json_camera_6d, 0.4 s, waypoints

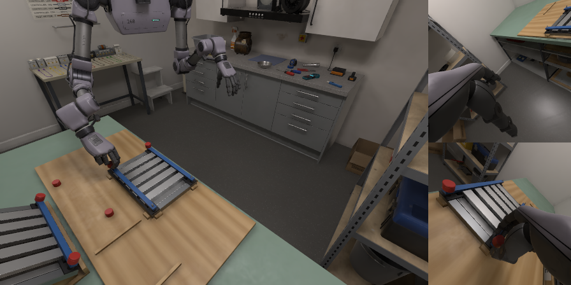R -417 82 831, -3 81 59, 90 28 -34, 31, tips 14 24 124, 23 70 125, 5 70 125, -11 40 66, -27 38 60. L 54 -278 1083, -2 80 60, -55 -50 66, 96, tips 15 12 123, 26 -105 124, 5 -106 125, -16 -106 122, -40 -102 103. Base. Camera 634, 2 -80 -60
{"right": {"position": [-0.417, 0.082, 0.831], "rotation": [0.443, -0.517, 0.733, 0.896, 0.283, -0.342], "gripper": 0.031, "thumb": [0.014, 0.024, 0.124], "index": [0.023, 0.070, 0.125], "middle": [0.005, 0.070, 0.125], "ring": [-0.011, 0.040, 0.066], "little": [-0.027, 0.038, 0.060]}, "left": {"position": [0.054, -0.278, 1.083], "rotation": [-0.832, 0.318, -0.455, -0.555, -0.503, 0.662], "gripper": 0.096, "thumb": [0.015, 0.012, 0.123], "index": [0.026, -0.105, 0.124], "middle": [0.005, -0.106, 0.125], "ring": [-0.016, -0.106, 0.122], "little": [-0.040, -0.102, 0.103]}, "base": [0.000, 0.000, 0.000]}

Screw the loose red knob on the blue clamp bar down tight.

{"right": {"position": [-0.418, 0.082, 0.828], "rotation": [-0.433, -0.541, 0.721, 0.901, -0.235, 0.365], "gripper": 0.032, "thumb": [0.014, 0.024, 0.124], "index": [0.022, 0.070, 0.125], "middle": [0.005, 0.070, 0.125], "ring": [-0.011, 0.040, 0.066], "little": [-0.027, 0.038, 0.060]}, "left": {"position": [0.054, -0.278, 1.083], "rotation": [-0.832, 0.319, -0.455, -0.555, -0.503, 0.662], "gripper": 0.096, "thumb": [0.015, 0.012, 0.123], "index": [0.026, -0.105, 0.124], "middle": [0.005, -0.106, 0.125], "ring": [-0.016, -0.106, 0.122], "little": [-0.040, -0.102, 0.103]}, "base": [0.000, 0.000, 0.000]}
